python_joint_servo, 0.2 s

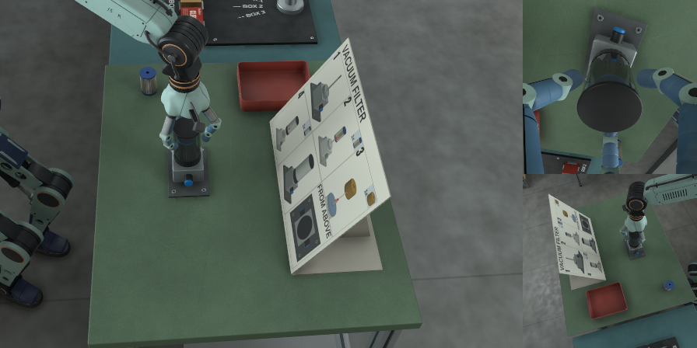R joints 4 34 70 1 67 169, 581 -36 134, 0 1 -100, -99 -13 0, 63, tips 0 -40 146, 34 19 146, -34 20 146. Torso joints 219. Camera 925 -907 1201, -12 60 -79, 96 28 6
arm.servo_j([0.066, 0.586, 1.216, 0.022, 1.164, 2.943])
arm.gripper.move(0.063)
arm.move_thumb(0.000, -0.040, 0.146)
arm.move_index(0.034, 0.019, 0.146)
arm.move_middle(-0.034, 0.020, 0.146)
torso.move(0.219)

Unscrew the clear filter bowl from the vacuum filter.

arm.servo_j([0.066, 0.586, 1.217, 0.022, 1.164, 2.934])
arm.gripper.move(0.055)
arm.move_thumb(0.000, -0.036, 0.146)
arm.move_index(0.030, 0.017, 0.146)
arm.move_middle(-0.030, 0.018, 0.146)
